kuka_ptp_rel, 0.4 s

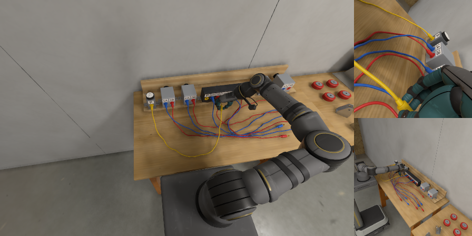R joints 85 75 81 94 -40 63 -80, 464 -153 943, 11 -3 -99, 31 95 1, 9, tips 13 30 104, 20 52 105, 6 51 105. Torso joints 592. Base. Head -9 55. Camera 11 147 1553, 57 -9 -82, -15 -99 0

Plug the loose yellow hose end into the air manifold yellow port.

PTP_REL {A1 -17.97, A2 6.30, A3 -2.82, A4 -19.71, A5 -0.91, A6 9.07, A7 -12.75}
GRIP(0.0)
SET_middle({middle_x -0.8, middle_y -1.0, middle_z 0.2})
